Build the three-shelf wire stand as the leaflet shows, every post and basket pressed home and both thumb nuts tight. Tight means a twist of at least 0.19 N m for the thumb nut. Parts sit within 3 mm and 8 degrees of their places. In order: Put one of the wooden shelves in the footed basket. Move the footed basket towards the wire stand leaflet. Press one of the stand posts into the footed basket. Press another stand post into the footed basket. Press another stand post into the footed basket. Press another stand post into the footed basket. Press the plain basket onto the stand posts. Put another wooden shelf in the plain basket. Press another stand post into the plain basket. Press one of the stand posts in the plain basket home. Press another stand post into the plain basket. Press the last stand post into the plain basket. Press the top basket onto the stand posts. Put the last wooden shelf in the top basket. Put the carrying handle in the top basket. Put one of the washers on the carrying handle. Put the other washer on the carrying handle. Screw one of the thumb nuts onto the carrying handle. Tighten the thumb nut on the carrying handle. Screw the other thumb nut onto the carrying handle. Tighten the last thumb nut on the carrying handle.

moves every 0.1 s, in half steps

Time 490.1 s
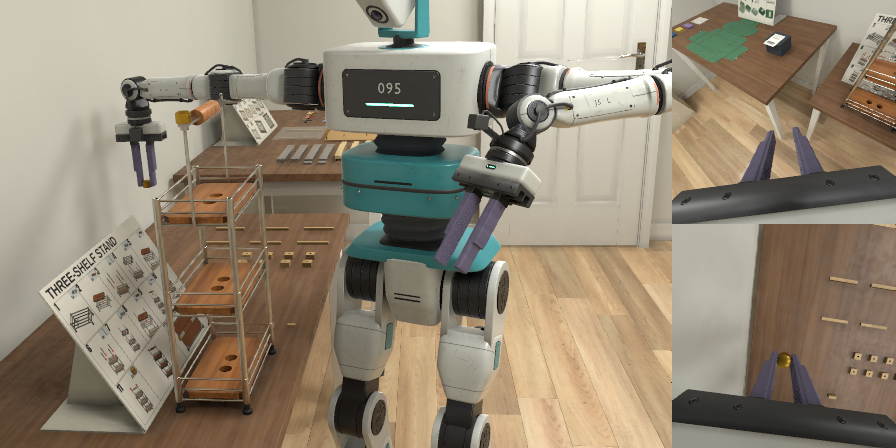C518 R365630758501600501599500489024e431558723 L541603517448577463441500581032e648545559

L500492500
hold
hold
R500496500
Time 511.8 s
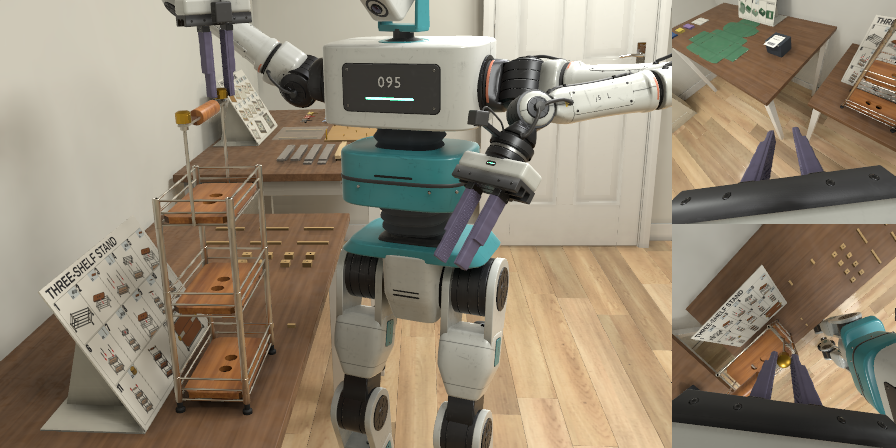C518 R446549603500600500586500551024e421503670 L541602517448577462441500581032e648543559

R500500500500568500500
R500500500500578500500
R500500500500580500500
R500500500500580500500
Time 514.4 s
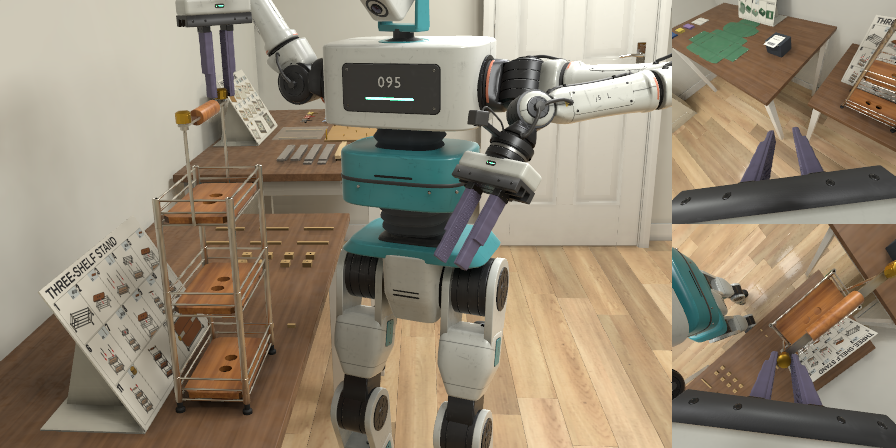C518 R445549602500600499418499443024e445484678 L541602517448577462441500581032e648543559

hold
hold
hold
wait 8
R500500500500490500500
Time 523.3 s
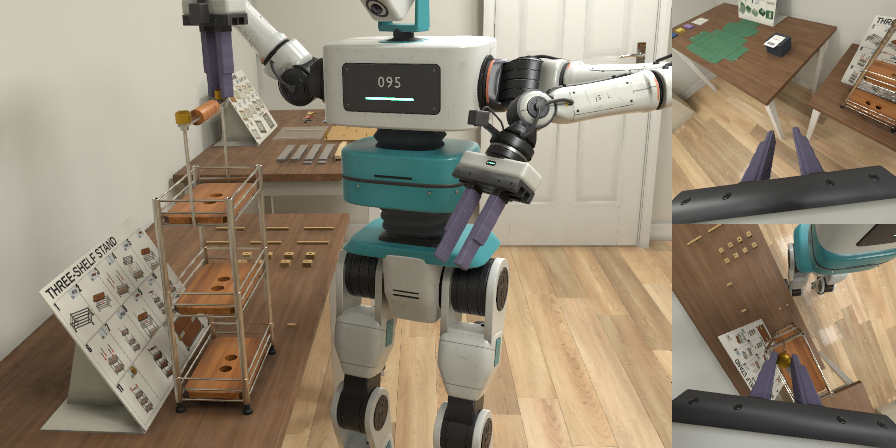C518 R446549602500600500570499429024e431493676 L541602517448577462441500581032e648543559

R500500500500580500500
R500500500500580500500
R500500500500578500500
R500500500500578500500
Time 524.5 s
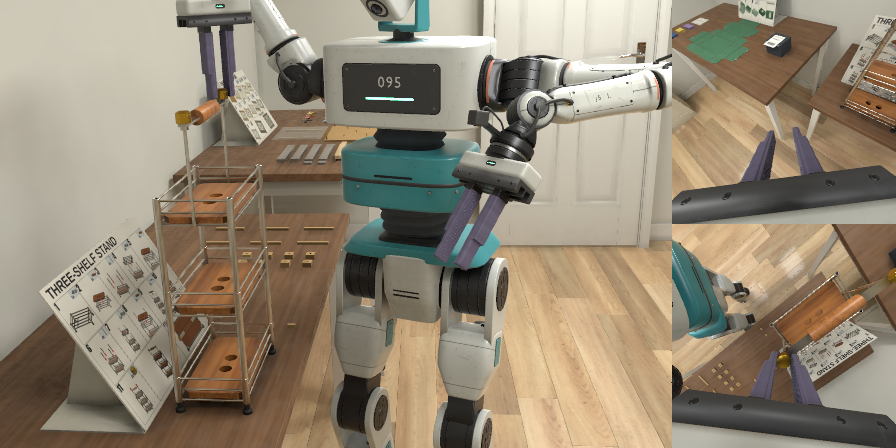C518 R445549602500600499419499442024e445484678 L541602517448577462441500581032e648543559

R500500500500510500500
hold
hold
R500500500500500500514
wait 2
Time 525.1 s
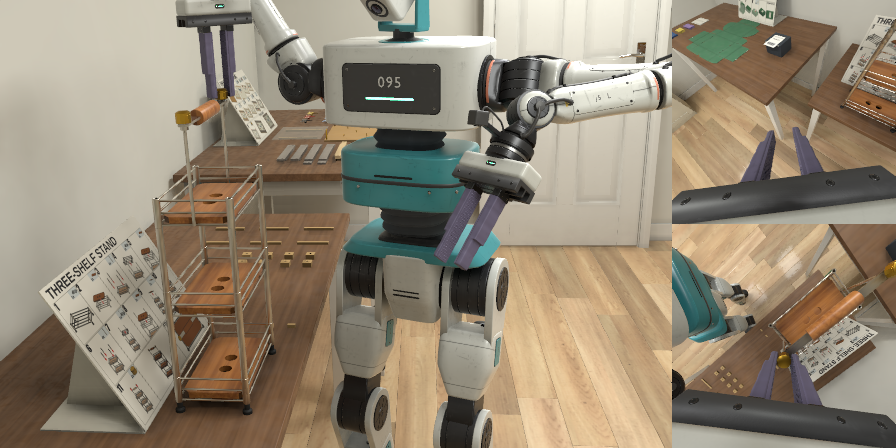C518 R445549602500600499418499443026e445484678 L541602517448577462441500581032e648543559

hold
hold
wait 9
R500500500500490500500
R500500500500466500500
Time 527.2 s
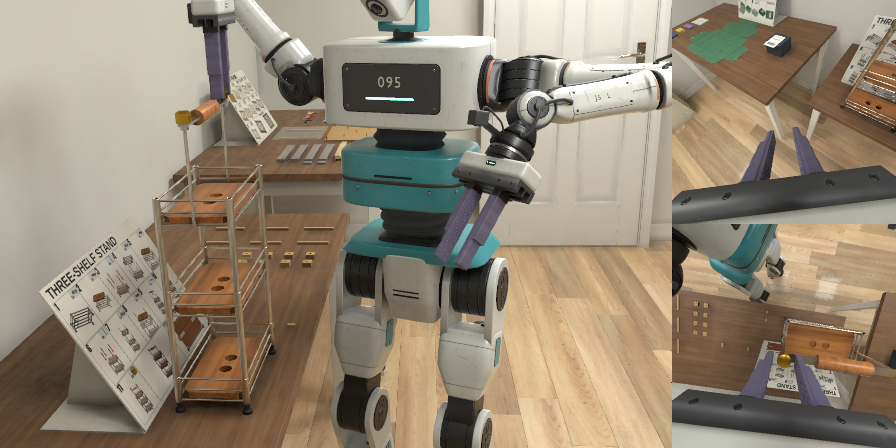C518 R446549602500600499496499400038e434491676 L541602517448577462441500581032e648543559

R498500499500438500500
R500502500500440500500
R500500500500440500500
R500500500500438500500
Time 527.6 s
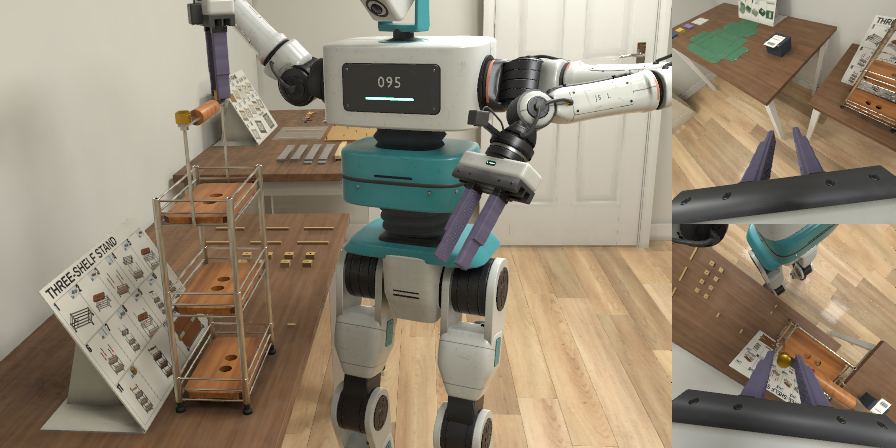C518 R446549602501600499541499409038e430494675 L541602517448577462441500581032e648543559

R500500500500438500500
R500500500500440500500
R500500500500440500500
R500500500500438500500
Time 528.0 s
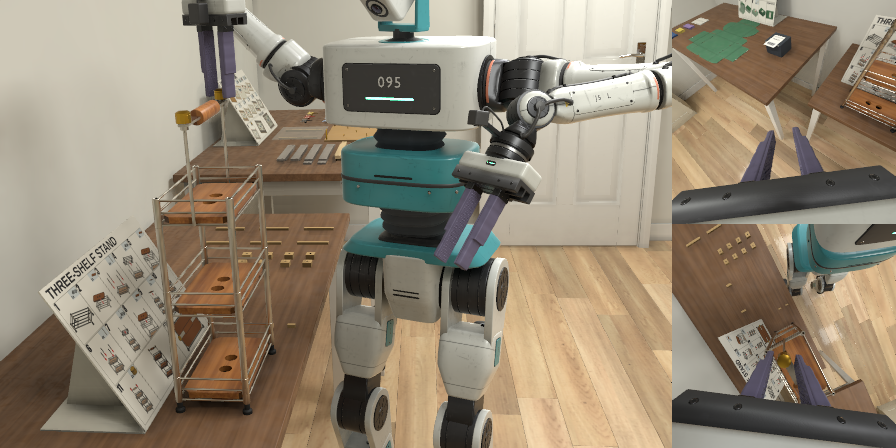C518 R446549602501600500578499437038e427497674 L541602517448577462441500581032e648543559

R500500500500438500500
R500500500500440500500
R500500500500440500500
R502500501500438500500
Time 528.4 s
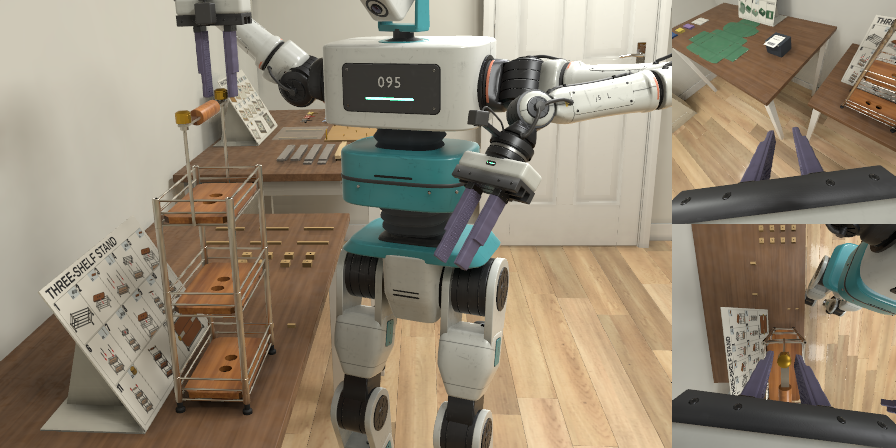C518 R446549603500600500598500479038e424500673 L541602517448577462441500581032e648543559

R503500499500438500500
R500500500500438500500
R500500500500440500500
R500500500500440500500
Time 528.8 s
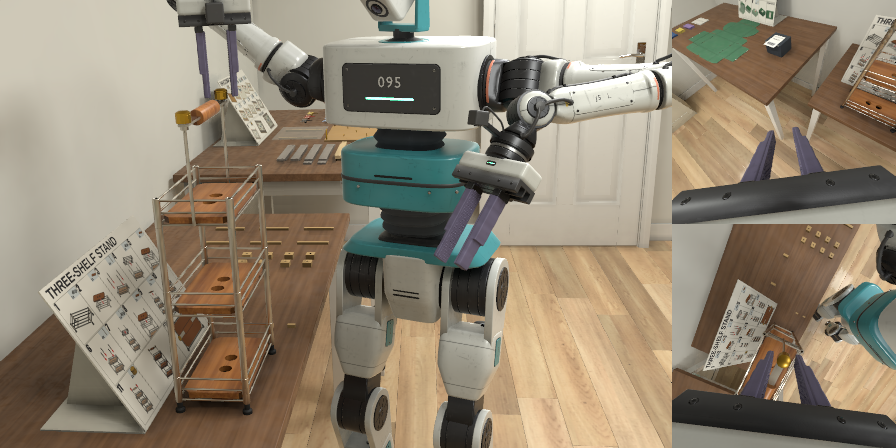C518 R446549603500600500597500525038e422502671 L541602517448577462441500581032e648543559

R500502500500438500500
R500500500500448500500
R500500500500472500500
hold
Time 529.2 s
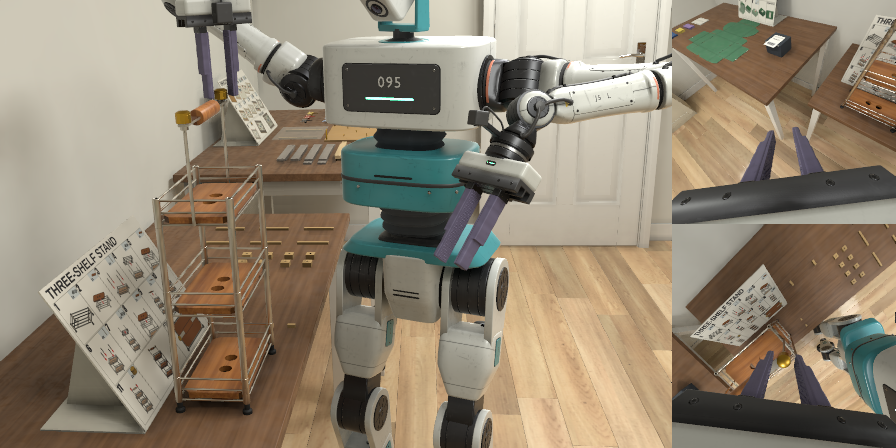C518 R446549603500600500582500557038e421503670 L541602517448577462441500581032e648543559

hold
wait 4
R500500500500500500497
hold
hold
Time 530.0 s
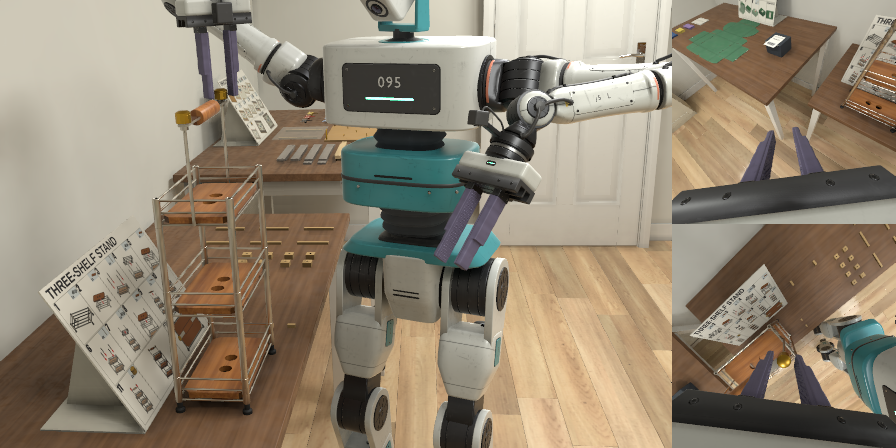C518 R446549603500600500582500557035e421503670 L541602517448577462441500581032e648543559

hold
R500500500500500500497
hold
R500500500500500500497
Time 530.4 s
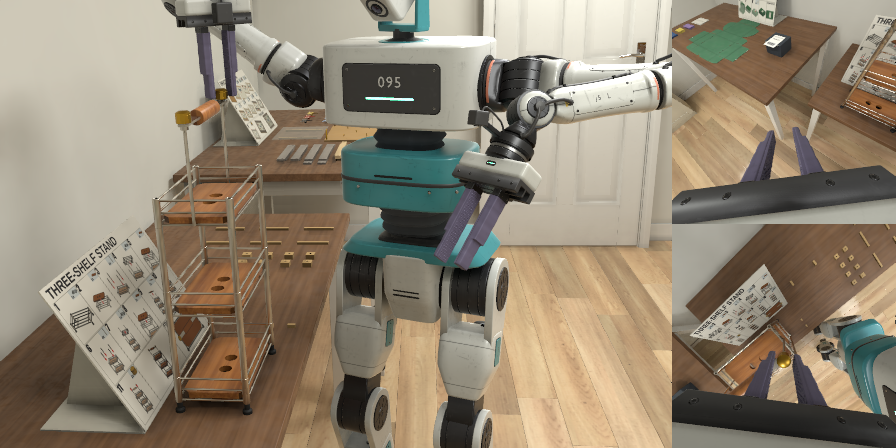C518 R446549603500600500582500557029e421504670 L541602517448577462441500581032e648543559

hold
R500500500500500500497
hold
R500500500500500500497
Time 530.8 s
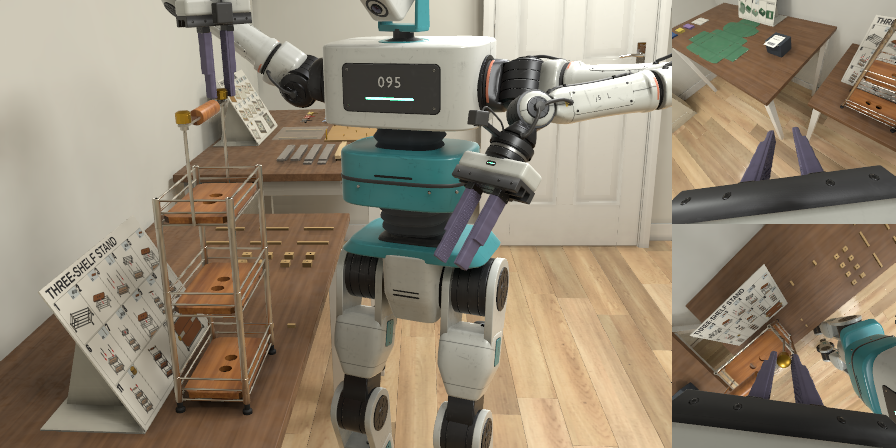C518 R446549603500600500582500557025e421504670 L541602517448577462441500581032e648543559

hold
R500500500500500500497
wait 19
R500500500500512500500
R500500500500544500500
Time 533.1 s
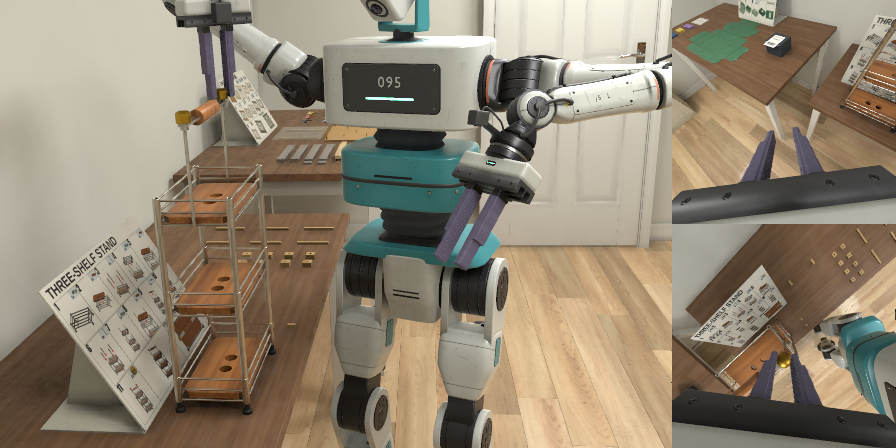C518 R446549603500600500586500551024e421503670 L541602517448577462441500581032e648543559

R500500500501570498500
R500500500501578498500
R500500500500578500500
R500500500500578500500
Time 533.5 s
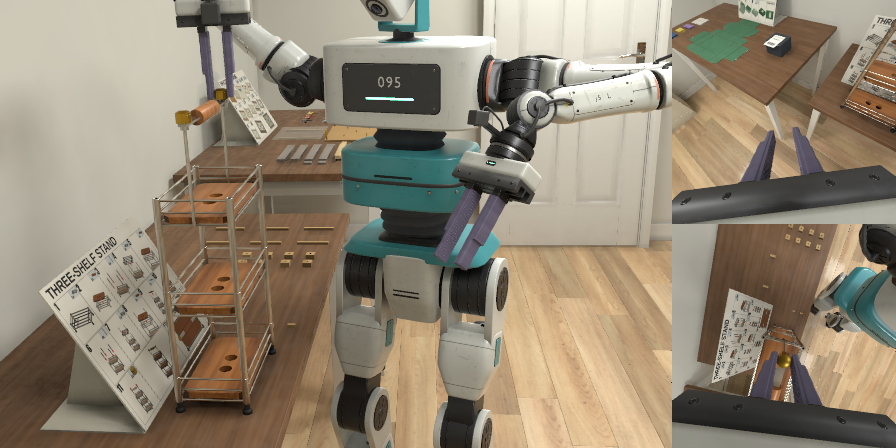C518 R446549603501600500600499495024e424499673 L541602517448577462441500581032e648543559

R500500500500580500500
R500500500500580500500
R500500500500580500500
R500500500502578501500
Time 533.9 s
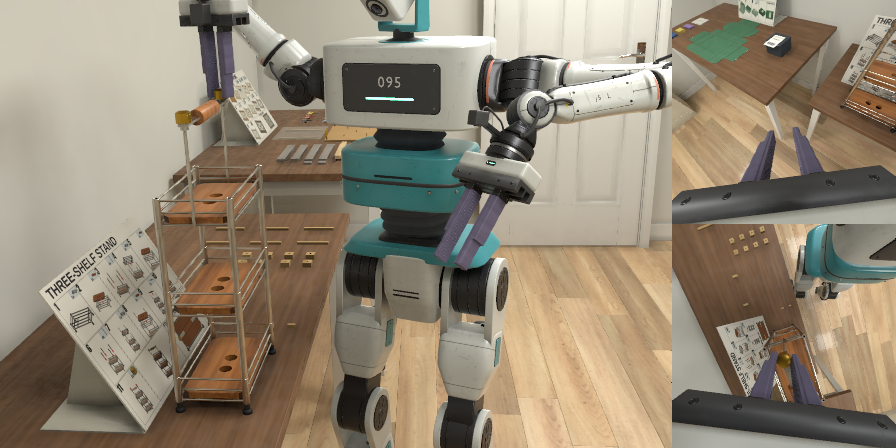C518 R446549602501600500579499439024e429495675 L541602517448577462441500581032e648543559

R500500500502578501500
R500500500500580500500
R500500500500580500500
R500500500500578500500
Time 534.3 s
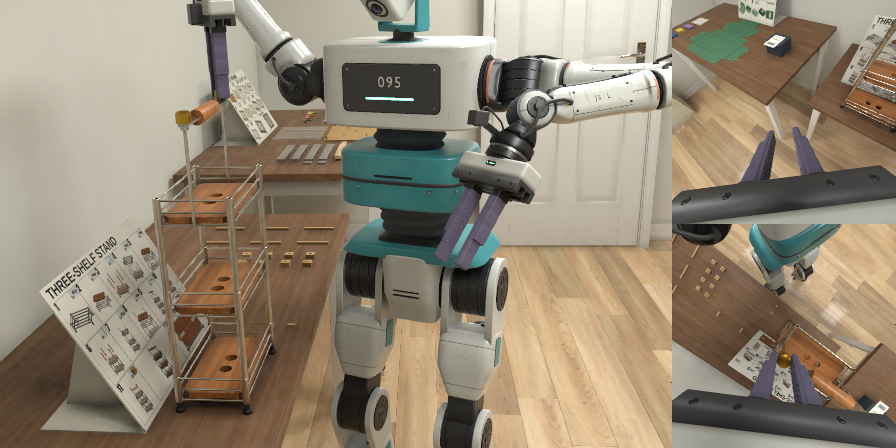C518 R446549602501600500531499405024e436490677 L541602517448577462441500581032e648543559

R500500500500578500500
R500500500500580500500
R500500500500580500500
R500500500502578501500
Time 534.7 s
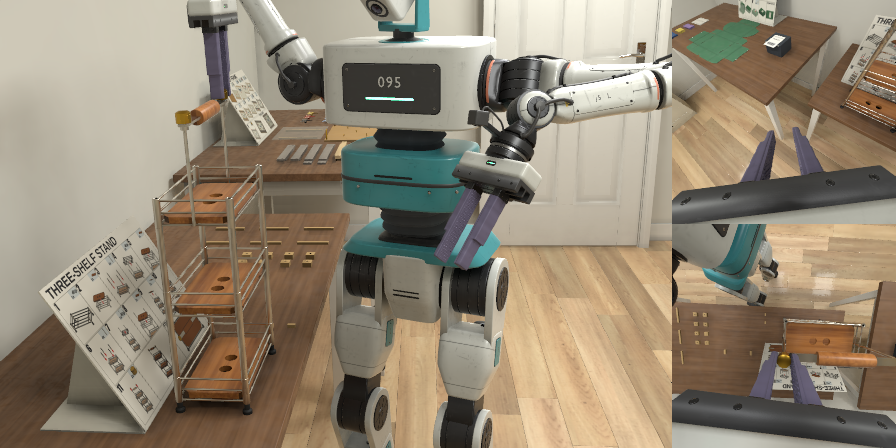C518 R446549602501600499472499404024e444484678 L541602517448577462441500581032e648543559

R500500500502578501500
R500500500500578500500
R500500500500580500500
R500500500500568500500
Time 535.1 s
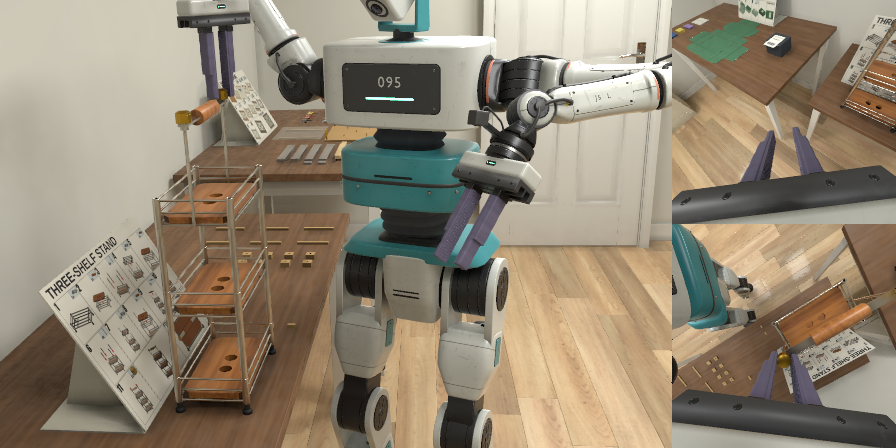C518 R445549602500600499424499435024e445484678 L541602517448577462441500581032e648543559

R500500500500536500500
hold
hold
R500500500500500500514
hold
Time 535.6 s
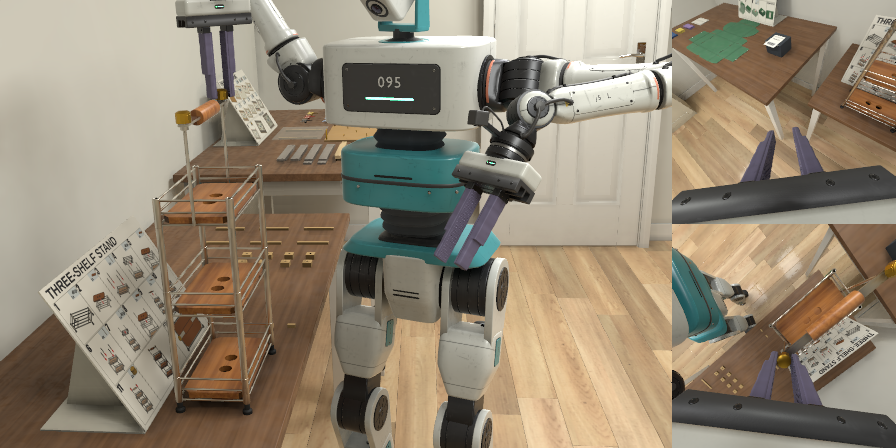C518 R445549602500600499418499443024e445484678 L541602517448577462441500581032e648543559

hold
hold
hold
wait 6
R500500500500490500500
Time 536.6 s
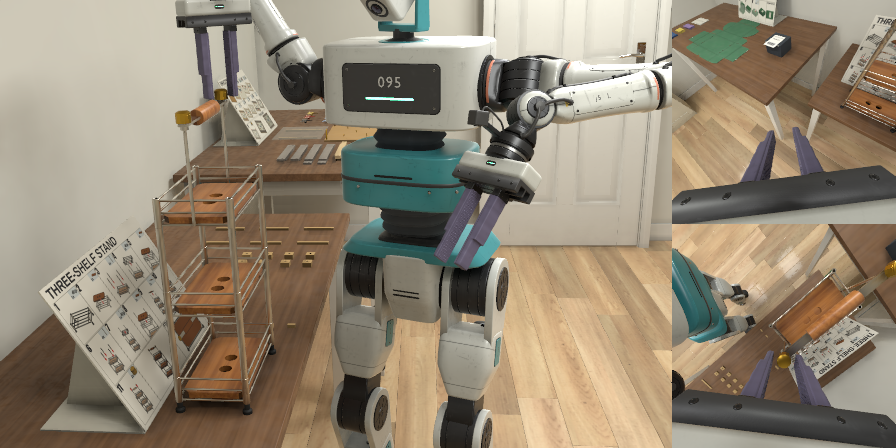C518 R445549602500600499418499442038e445484678 L541602517448577462441500581032e648543559

R500500500500466500500
R500500500500448500500
R500500500500440500500
R500500500500438500500
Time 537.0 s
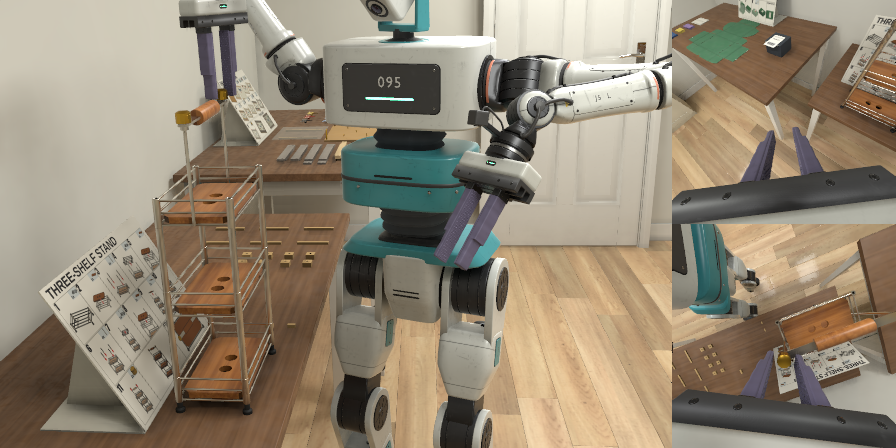C518 R446549602500600499446499416038e440487678 L541602517448577462441500581032e648543559

R498500499500438500500
R500500500500438500500
R500500500500440500500
R500500500500440500500
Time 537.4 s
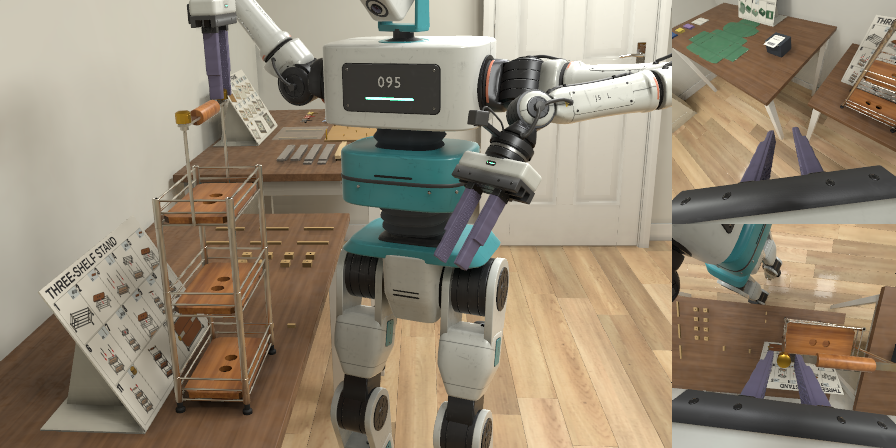C518 R446549602500600499490499401038e435490677 L541602517448577462441500581032e648543559

R500500500500438500500
R500500500500438500500
R500502500500440500500
R502500501500440500500
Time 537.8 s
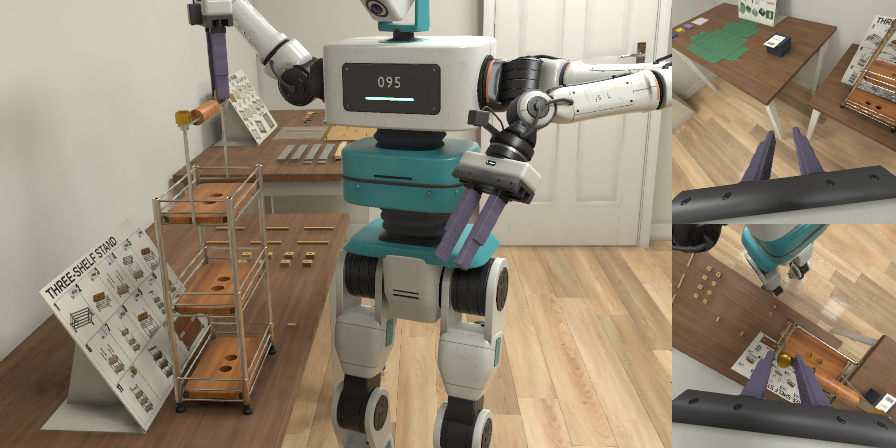C518 R446549602501600500536499407038e431493675 L541602517448577462441500581032e648543559

R500500500500438500500
R500500500500438500500
R500500500500440500500
R500500500500440500500
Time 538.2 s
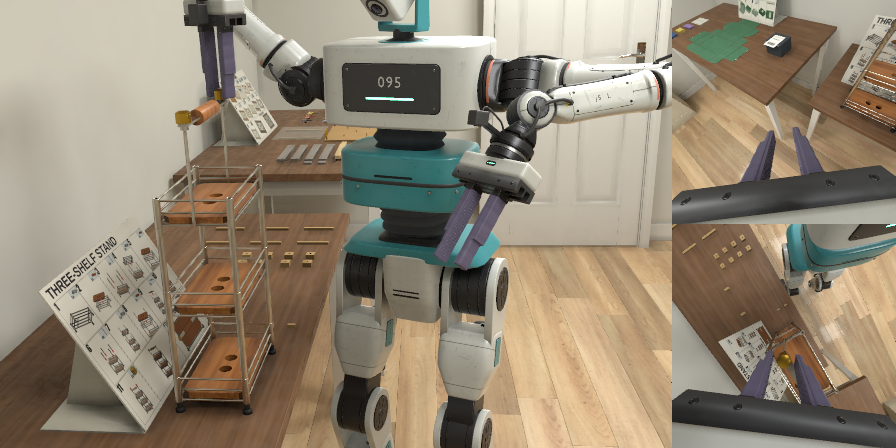C518 R446549602501600500574499433038e428496674 L541602517448577462441500581032e648543559

R500500500500438500500
R500500500500438500500
R500500500500440500500
R500500500500440500500
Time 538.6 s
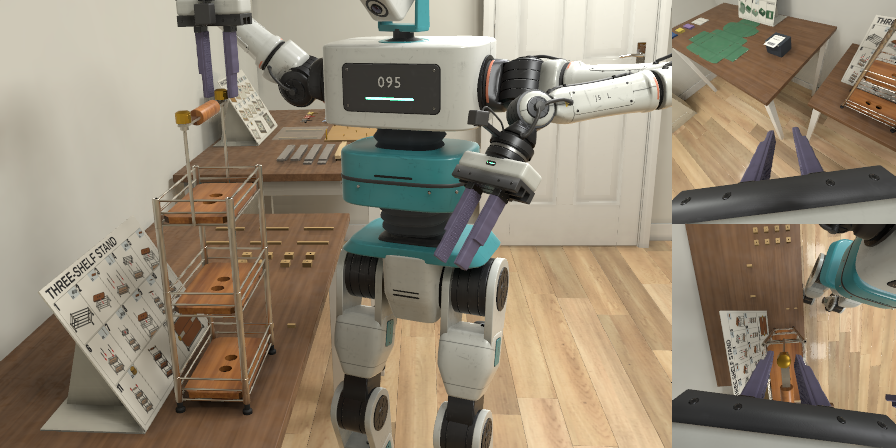C518 R446549603500600500596500473038e425499673 L541602517448577462441500581032e648543559

R500500500500438500500
R500500500500438500500
R500500500500440500500
R499502502500440500500
